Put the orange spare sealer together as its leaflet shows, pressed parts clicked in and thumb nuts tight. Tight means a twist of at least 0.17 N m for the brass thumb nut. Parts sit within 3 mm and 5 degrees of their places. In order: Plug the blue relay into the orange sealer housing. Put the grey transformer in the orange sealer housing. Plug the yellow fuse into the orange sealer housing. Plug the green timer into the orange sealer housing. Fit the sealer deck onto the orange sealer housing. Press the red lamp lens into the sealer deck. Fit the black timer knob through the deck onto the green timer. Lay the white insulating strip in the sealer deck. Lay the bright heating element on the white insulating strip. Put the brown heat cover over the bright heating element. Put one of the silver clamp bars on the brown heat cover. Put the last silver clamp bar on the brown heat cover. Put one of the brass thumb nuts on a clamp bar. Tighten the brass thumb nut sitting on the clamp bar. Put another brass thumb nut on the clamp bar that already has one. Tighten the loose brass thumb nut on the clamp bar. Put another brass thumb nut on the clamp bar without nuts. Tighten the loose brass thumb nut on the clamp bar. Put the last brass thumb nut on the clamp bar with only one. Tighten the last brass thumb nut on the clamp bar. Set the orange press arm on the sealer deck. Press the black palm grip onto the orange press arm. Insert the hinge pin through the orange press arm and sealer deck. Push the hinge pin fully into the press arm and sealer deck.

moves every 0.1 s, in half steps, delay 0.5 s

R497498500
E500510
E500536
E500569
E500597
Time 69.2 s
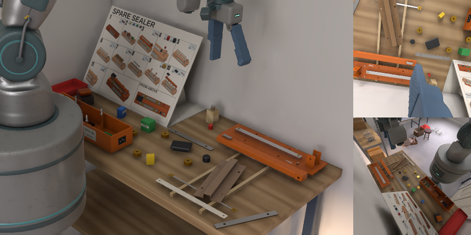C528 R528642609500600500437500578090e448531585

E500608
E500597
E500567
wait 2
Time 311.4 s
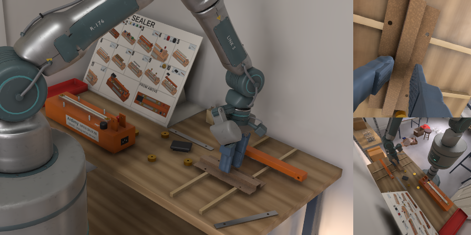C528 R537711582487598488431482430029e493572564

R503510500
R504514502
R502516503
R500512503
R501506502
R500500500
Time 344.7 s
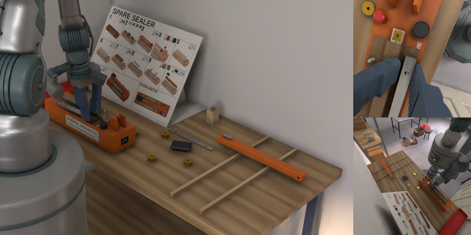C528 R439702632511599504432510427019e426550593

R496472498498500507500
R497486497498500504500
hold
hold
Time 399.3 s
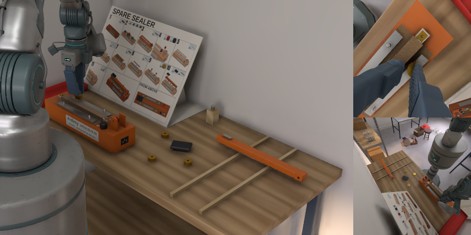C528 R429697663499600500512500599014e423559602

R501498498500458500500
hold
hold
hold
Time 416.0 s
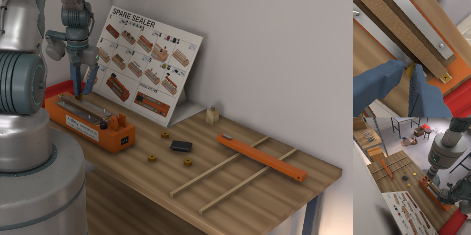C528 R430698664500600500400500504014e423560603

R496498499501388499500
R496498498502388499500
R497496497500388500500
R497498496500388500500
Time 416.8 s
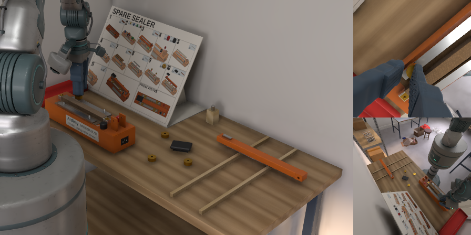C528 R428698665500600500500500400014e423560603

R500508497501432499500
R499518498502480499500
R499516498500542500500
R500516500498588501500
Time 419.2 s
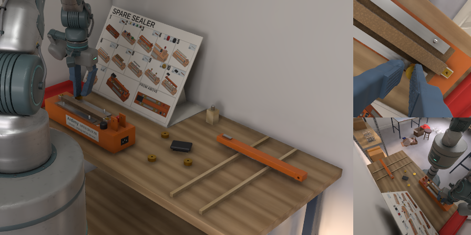C528 R429698664499600501414499551014e423561603

R500516498498614500500
R500516498500616500500
R499518498500616500500
R499518498500614500500
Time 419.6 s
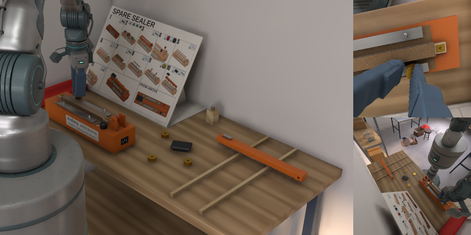C528 R428698664499600501488499599014e423561603

R499516498498614501500
R501516498499608502500
R501516498498572499500
hold
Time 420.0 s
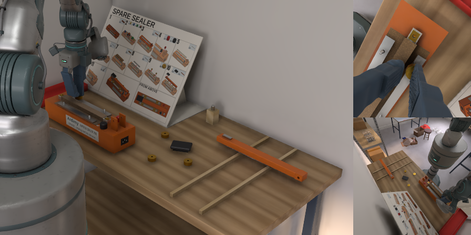C528 R428698664500600501563500577014e423561603

R501516496500506500500
hold
hold
R501504496
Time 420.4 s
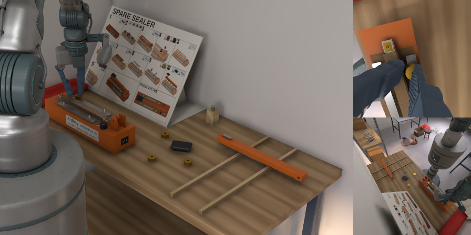C528 R428698664500600500598500519014e422561604

R501494496500494500500
R501490496500456500500
R501490494500416500500
R500494492500392500500
R501498494502388501500
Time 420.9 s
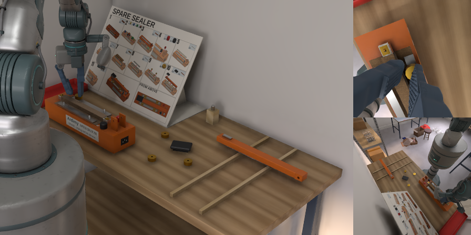C528 R428698664500600500598500517014e422561604

R501498496502388501500
R502496496500388500500
R503496496500386500500
R503498497500386500500
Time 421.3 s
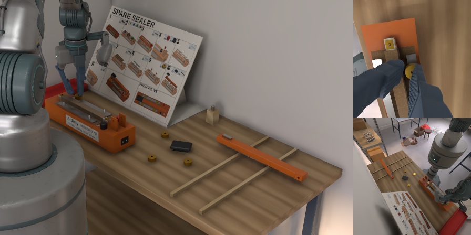C528 R428698664500600500589500546014e422560603

R504498498502388500500
R502498498502388500500
R501498498500388500500
R500498500500388500500
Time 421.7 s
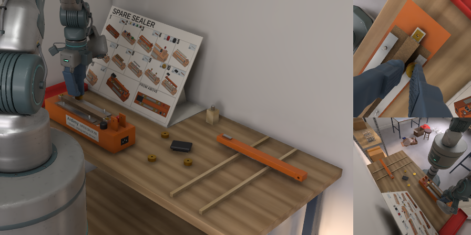C528 R428698664500600500529500596014e423560603

R502498501500388500500
R501498502500388500500
R500498500500388500500
R498498500500388500500
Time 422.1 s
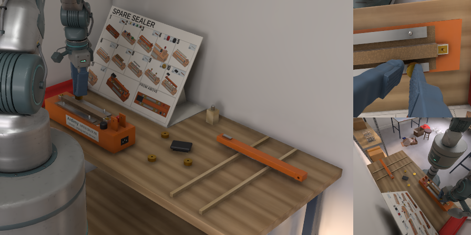C528 R429698664500600500450500587014e423560602

R498496500500386500500
R498496500500386500500
R498496499502388501500
R498498499502388501500
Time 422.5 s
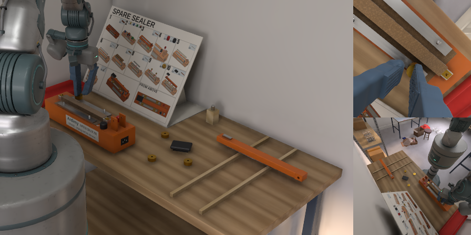C528 R429698664500600500403500524014e423560603

R499498499500388500500
R499498498499388498500
R497498497500388500500
R497498496500388500500
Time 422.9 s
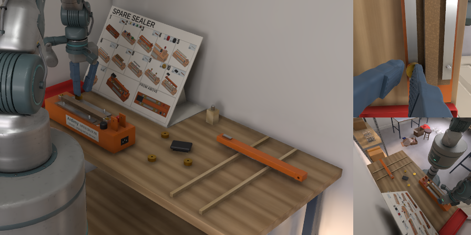C528 R429698665500600500416500446014e423560603

R498498496502388500500
R497496495502388500500
R498496495500388500500
R498500496501394498500
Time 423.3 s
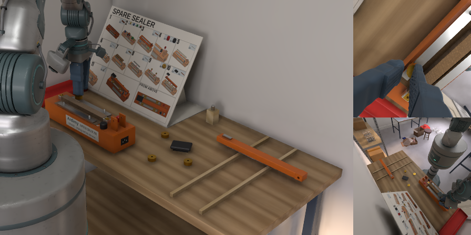C528 R429698665500600500481500402014e423561603

R499510496501432499500
R500516496500480500500
R501514497500540500500
R502514499500588500500
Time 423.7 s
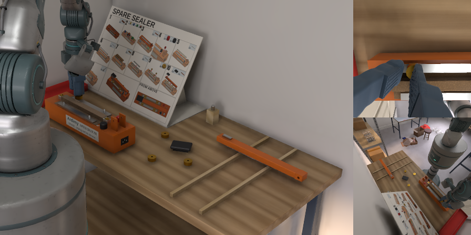C528 R428698665499600500565501424014e423560603

R502514499500612500500
R501514499499616501500
R501514498499616502500
R503514499500616500500
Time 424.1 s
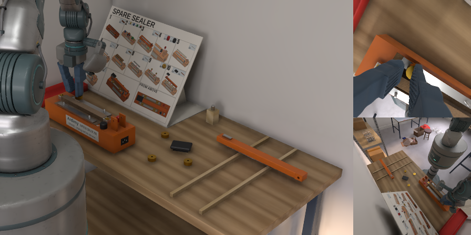C528 R428698665500600500588501453014e422561604

R502514498502614500500
R502514498502614500500
R504514497500616502500
R503514497501616502500
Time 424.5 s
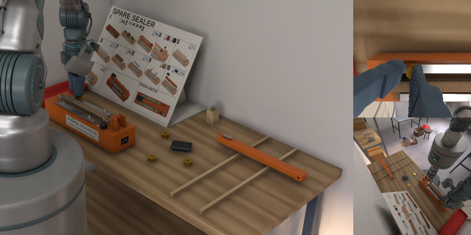C528 R428698665500600500531500405014e423562604

R502514496502616499500
R501514496501614499500
R500514496500614500500
R500514496500616500500
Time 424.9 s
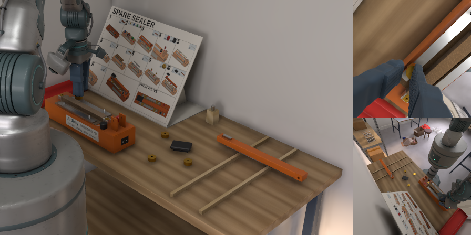C528 R429698665500600500453500412014e423562604

R501514496500616500500
R500514494502616500500
R499514494502616500500
R498514496499614498500
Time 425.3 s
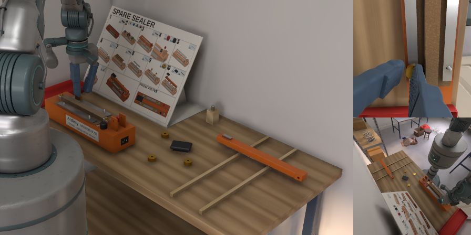C528 R429699665500600500404500473014e423561604

R499514496499614498500
R498514496500616500500
R498514496500616500500
R499514497500616500500
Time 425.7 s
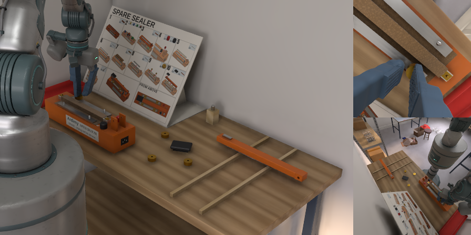C528 R429699664499600500409499542014e423561604

R498514498500614500500
R498514498500614500500
R498514499498616501500
R498514501498616501500
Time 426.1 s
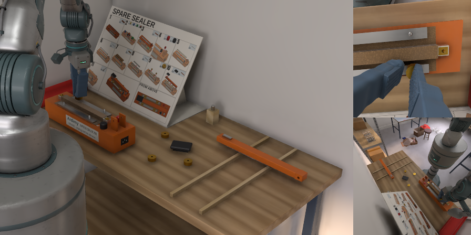C528 R429699664500600500478499597014e423561603

R500516500500616500500
R500516500500608500500
R500516500500570500500
hold
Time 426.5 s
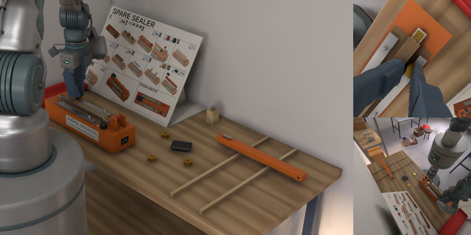C528 R428699664500600501546500589014e423561603

R500516498500506500500
hold
hold
R500504498
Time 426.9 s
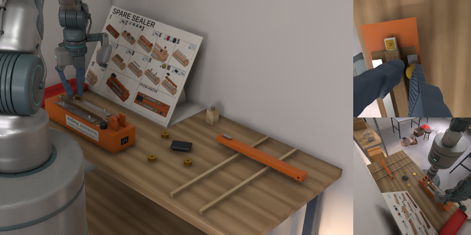C528 R428699664500600500597500522014e422561604

R500492498500494502500
R501490496500456500500
R501492494502416500500
R500496492502394501500
R501496494502388501500
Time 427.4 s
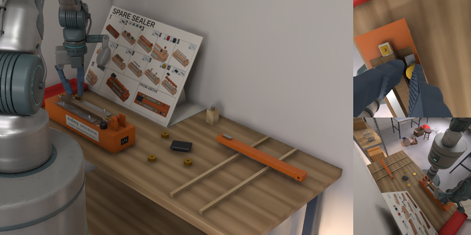C528 R428699664500600500598500518014e422561604

R501498496500386500500
R502498496500386500500
R503498496502388499500
R503496497502388499500
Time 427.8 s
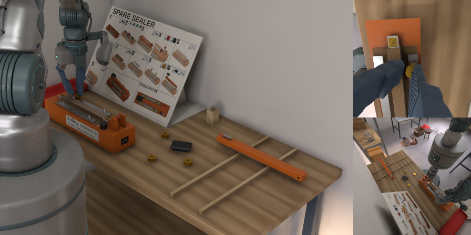C528 R428698664500600500578500562014e422560603

R504496498500388500500
R502498498500388500500
R503498499500388500500
R501498498500388500500
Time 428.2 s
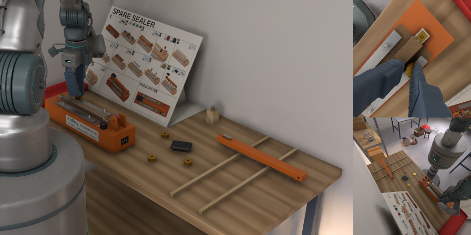C528 R428698664500600500508500600014e423560603

R502496501500388500500
R500498500500388500500
R500498500500388500500
R500498500500386500500
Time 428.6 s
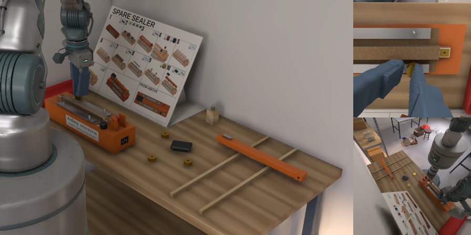C528 R429698664500600500442500581014e423560603

R500498502500386500500
R498498500500388500500
R498498499500388500500
R498496499500388500500
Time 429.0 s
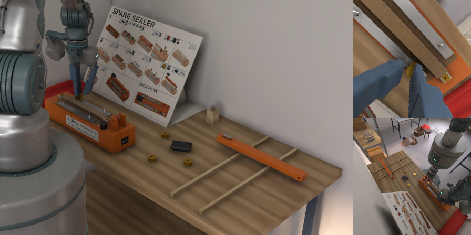C528 R429698664500600500401500514014e423560603

R497496500500388500500
R496498498500388500500
R497498497500388500500
R497498496500388500500
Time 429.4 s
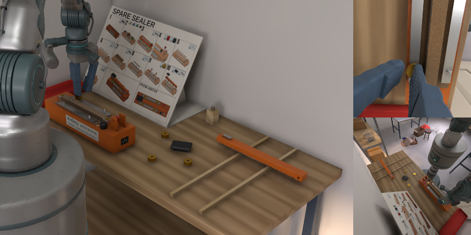C528 R429698665500600500428500430014e423561603

R498498496500388500500
R497498495500388500500
R498498495500388500500
R498498496500394500500
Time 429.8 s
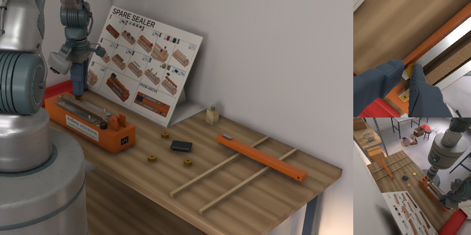C528 R429698665500600500501500400014e423561603

R499506496501432499500
R499516498502480499500
R501514497500540500500
R502514499500588500500
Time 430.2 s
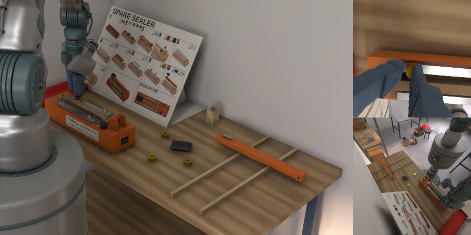C528 R428698665500600500573500431014e422561603

R502514499500612500500
R501514499501616501500
R503514500500614503500
R503514499499614502500
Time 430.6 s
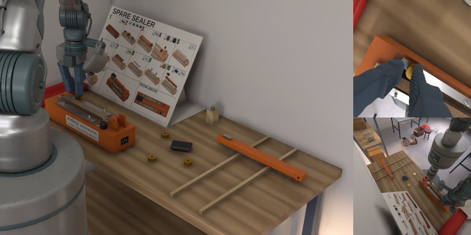C528 R428699665500600500588500453014e422561604

R502514498500616500500
R502514496500616500500
R503516493502616500500
R502516495500616500500
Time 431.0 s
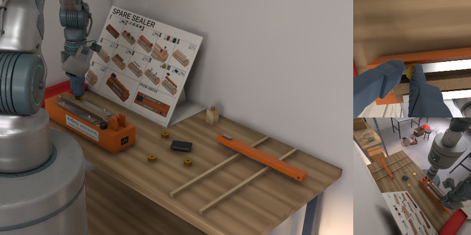C528 R429699665500600500522500402014e423562604

R500516493500616500500
R499516493500616500500
R500516493500616500500
R498516493500616500500
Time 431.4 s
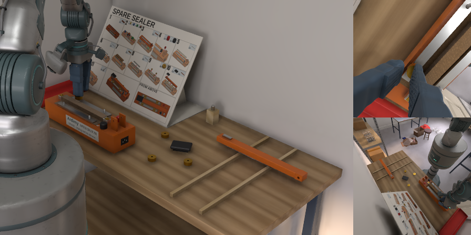C528 R429699666500600500444500417014e423562604

R499516492500616500500
R498516492500616500500
R498516492500616500500
R496516491500614500500
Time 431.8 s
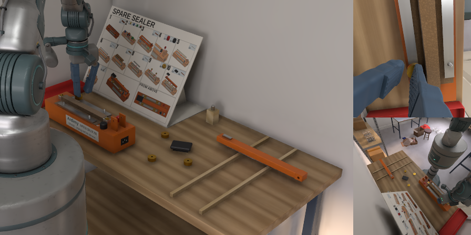C528 R429699665500600500401500483014e423562604

R494516492500614500500
R494516492500616500500
R492516493500616500500
R492516493500616500500
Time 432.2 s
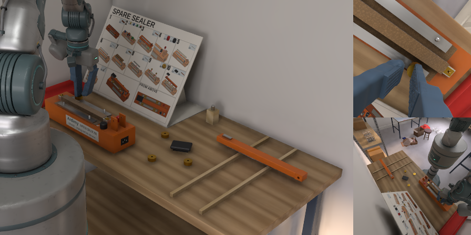C528 R430699664500600500420500560014e423561604

R493516495500616500500
R494516496498616502500
R495516497499616502500
R495516498498616501500
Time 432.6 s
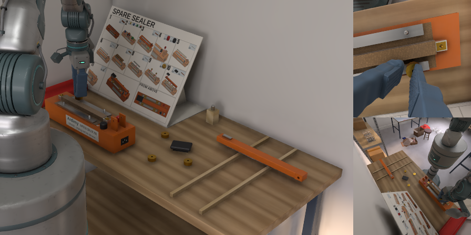C528 R429699664500600501477499597014e423561604

R495516497500614500500
R494516495499608502500
R492516494499570502500
R492516491499530502500
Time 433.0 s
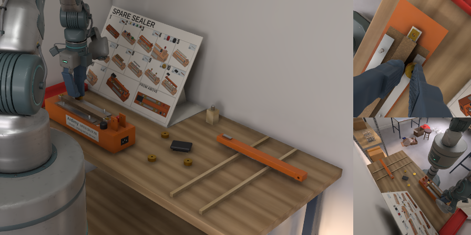C528 R429699664500600501563500578014e423561604

hold
hold
R493504493
R493494491500494502500
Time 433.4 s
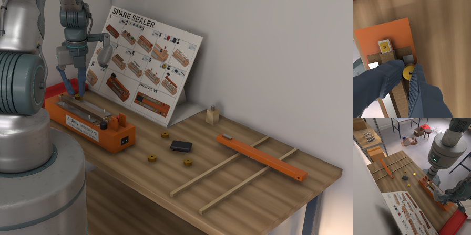C528 R429699665501600500598499520014e422561604

R495492491500456502500
R501492494500416502500
R504496495500392500500
R503498495500388500500
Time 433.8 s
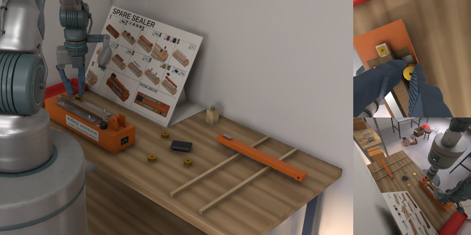C528 R428699665501600500598499517014e422561604

R501498496500388500500
R502496496501388502500
R503498496503386501500
R503498497502386499500
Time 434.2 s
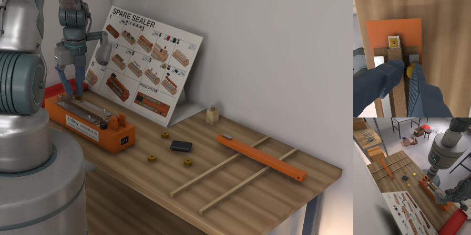C528 R428698664500600500578500563014e422560603

R504498500500388500500
R502498500500388500500
R503498499500388500500
R501496498500388500500
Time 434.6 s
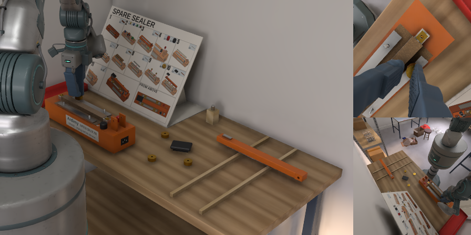C528 R428698664500600500519500598014e423560603

R501496499500388500500
R500498500501388502500
R500498500500388500500
R500498500502388500500
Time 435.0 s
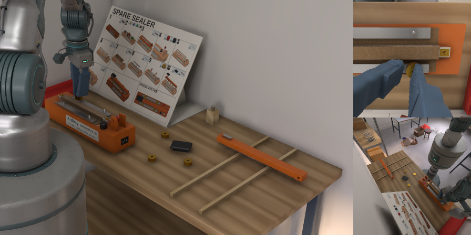C528 R429698664500600500434500575014e423560603

R500498500502386500500
R500498500500386500500
R499496502500388500500
R497496501500388500500
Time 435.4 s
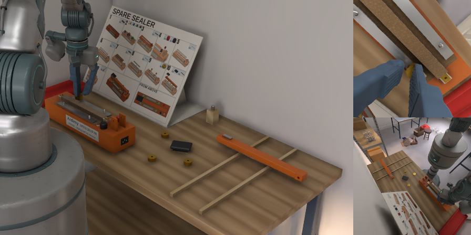C528 R429698664500600500400500504014e423560603

R497496497500388500500
R496498498500388500500
R497498497500388500500
R497498496500388500500
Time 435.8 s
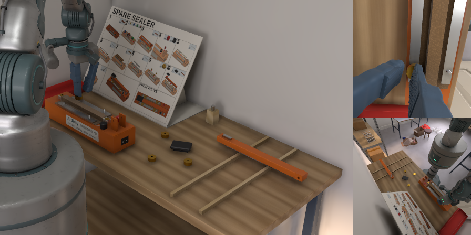C528 R429698665500600500428500430014e423561603

R496498496502388498500
R496498497502388498500
R497496497500386500500
R499498494500394500500
